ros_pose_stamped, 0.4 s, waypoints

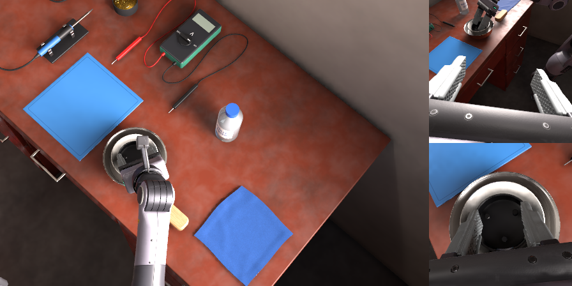R 446 -346 48, 66 24 -71, 35 -94 0, 56. L 425 88 255, -18 -87 -46, -92 31 -22, 94. Camera 40 -419 1238, 34 -9 -94, -6 -100 7
right_pose: {position: {x: 0.4462, y: -0.3462, z: 0.0477}, orientation: {x: -0.911, y: -0.162, z: -0.373, w: 0.066}}
right_gripper: {position: 0.0562}
left_pose: {position: {x: 0.4249, y: 0.0885, z: 0.2553}, orientation: {x: 0.451, y: -0.725, z: 0.376, w: 0.359}}
left_gripper: {position: 0.0940}

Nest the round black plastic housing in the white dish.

right_pose: {position: {x: 0.4462, y: -0.3462, z: 0.0456}, orientation: {x: -0.912, y: -0.163, z: -0.371, w: 0.064}}
right_gripper: {position: 0.0461}
left_pose: {position: {x: 0.4254, y: 0.0882, z: 0.2554}, orientation: {x: 0.451, y: -0.725, z: 0.376, w: 0.359}}
